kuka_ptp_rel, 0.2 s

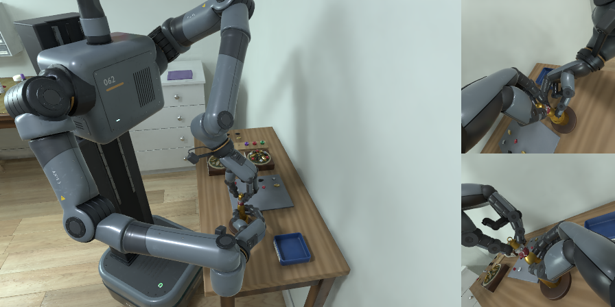R joints 22 17 -12 75 99 -83 -4, 501 -26 839, -66 70 -26, 73 69 0, 15, tips 17 29 123, 25 60 124, 6 61 124, -14 43 57. L joints 118 31 -118 105 -111 53 -68, 491 -23 900, 0 0 -100, -100 -6 0, 10, tips 17 -33 124, 25 -61 124, 6 -58 125, -13 -40 66. Torso joints 643. Base. Camera 709 -512 1441, -37 72 -59, 89 45 0

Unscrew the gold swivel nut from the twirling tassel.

R: GRIP(0.6)
L: PTP_REL {A1 -0.12, A2 -0.47, A3 0.21, A4 -0.47, A5 0.81, A6 1.25, A7 1.19}
L: GRIP(8.2)
L: SET_thumb({thumb_x 0.0, thumb_y 3.6, thumb_z 0.1})
L: SET_index({index_x -0.3, index_y 3.0, index_z 0.1})
L: SET_middle({middle_x 0.0, middle_y -2.9, middle_z -0.6})
